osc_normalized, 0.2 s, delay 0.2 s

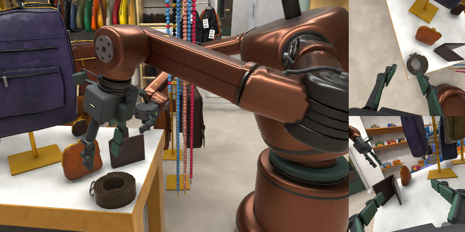R 727 107 650, 38 92 -10, 93 -38 0, 138. L 657 486 746, 29 -17 -94, -51 -86 0, 68. Camera 422 1012 1048, 11 -93 -35, -99 -12 -1

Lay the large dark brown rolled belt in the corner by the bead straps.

[0.000, 0.000, 0.000, 0.000, 0.000, 0.000, -1.00, 0.000, 0.000, 0.000, 0.000, 0.000, 0.000, 0.01]
